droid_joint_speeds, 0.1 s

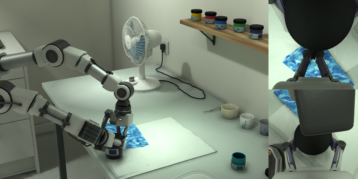R joints 104 -21 44 68 -55 -104, 712 142 56, 8 78 -62, 100 -9 1, 70. L joints 111 -1 52 14 -61 -100, 718 193 25, -1 -20 -98, -100 7 0, 0. Torso joints 513. Camera 1233 -1062 806, -32 87 -37, 94 33 -2

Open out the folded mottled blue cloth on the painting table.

[-0.02, 0.00, -0.03, -0.02, 0.00, 0.02, 0.36, -0.08, 0.00, -0.05, 0.00, 0.03, 0.00, 1.00, 0.000]
